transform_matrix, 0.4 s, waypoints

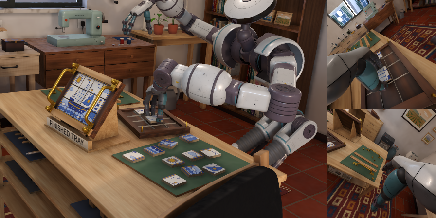R 560 -430 294, 0 0 -100, 98 21 0, 119, tips 21 -14 152, 30 130 154, 6 130 155. L 677 186 48, 1 -1 -100, -7 100 -1, 54, tips 21 -22 153, 30 -96 154, 6 -96 155. Base. Camera 1341 1846 693, -37 -87 -32, -93 36 8
right matrix: -0.205 0.979 -0.001 0.560 0.979 0.205 -0.004 -0.430 -0.004 -0.002 -1.000 0.294; gripper: 0.119; thumb: 0.021 -0.014 0.152; index: 0.030 0.130 0.154; middle: 0.006 0.130 0.155
left matrix: -0.998 -0.069 0.006 0.677 -0.069 0.998 -0.010 0.186 -0.005 -0.011 -1.000 0.048; gripper: 0.054; thumb: 0.021 -0.022 0.153; index: 0.030 -0.096 0.154; middle: 0.006 -0.096 0.155
base: 0.000 0.000 0.000

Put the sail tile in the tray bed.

right matrix: -0.205 0.979 0.000 0.560 0.979 0.205 -0.004 -0.430 -0.004 -0.001 -1.000 0.294; thumb: 0.021 -0.013 0.152
left matrix: -0.998 -0.069 0.006 0.676 -0.069 0.998 -0.010 0.186 -0.005 -0.011 -1.000 0.043; gripper: 0.039; thumb: 0.022 -0.028 0.152; index: 0.030 -0.093 0.154; middle: 0.006 -0.093 0.154
